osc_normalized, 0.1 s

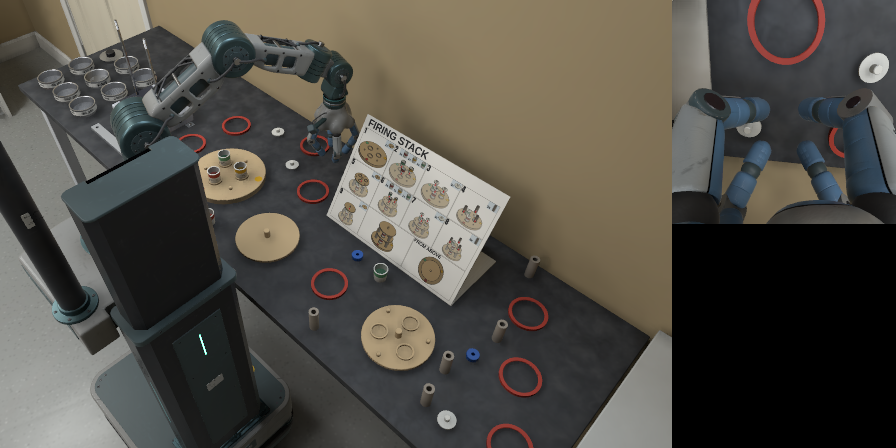R -15 -614 857, 2 0 -100, 81 -59 1, 45, tips 0 -32 158, 32 0 158, 0 32 158, -33 0 158. Base. Camera -891 253 1907, 47 -48 -74, -71 -71 0

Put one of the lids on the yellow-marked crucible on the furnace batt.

[-0.078, -0.092, -0.025, 0.002, 0.007, -0.065, 0.44, 0.000, 0.000, 0.000, 0.000, 0.000, 0.000, 0.000, 0.000, 0.000, 0.000, 0.000, 0.000, 0.000, 0.000, 0.000]
